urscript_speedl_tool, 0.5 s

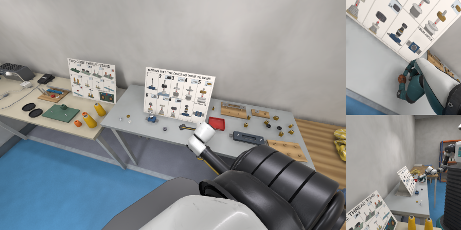R 146 667 406, 0 100 0, 24 0 97, 12, tips 17 27 106, 18 64 108, 7 44 65, -10 42 58, -21 41 52. Base. Head -32 50. Camera 688, 0 77 64, 100 0 0

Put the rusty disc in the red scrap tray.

speedl(in_tool([0.000, 0.000, 0.000, 0.00, 0.00, 0.00]), a=5)
rq_move(233)
set_thumb([0.000, 0.000, 0.000])
set_index([0.000, 0.000, 0.000])
set_middle([0.000, 0.000, 0.000])
set_ring([0.000, 0.000, 0.000])
set_little([0.000, 0.000, 0.000])
set_base([-0.113, -0.106, 0.000])
set_head([0.00, 0.00])
